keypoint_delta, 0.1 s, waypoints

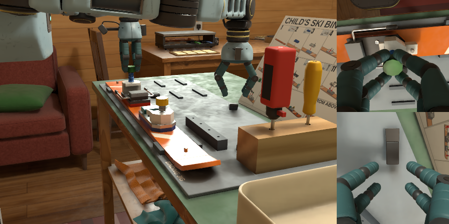R 183 245 974, 0 100 0, 99 0 -12, 38, tips 19 -27 131, 19 27 131, -19 27 131, -19 -27 131. L -114 201 1097, 0 100 0, -25 0 97, 4, tips 19 8 132, 19 -12 132, -19 -9 132, -19 11 132. Base. Camera 1140, 0 30 95, 100 0 0

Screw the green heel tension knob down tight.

R501500500499501500499501499i500500500m500500500r500501500 L500500500516500495484500508t500471481i500541469m500540469r500460470 B500500500
